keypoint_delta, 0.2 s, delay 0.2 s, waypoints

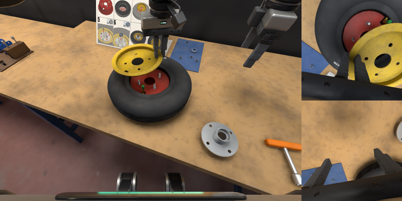R 301 227 348, 1 100 0, -34 0 -94, 96. L 30 253 384, 0 100 0, -99 0 -17, 13. Base. Head 0 54. Camera 408, 0 81 59, 100 0 0

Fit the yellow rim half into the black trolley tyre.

R499500500 L530506495515500498487500502 B500500500 E499499
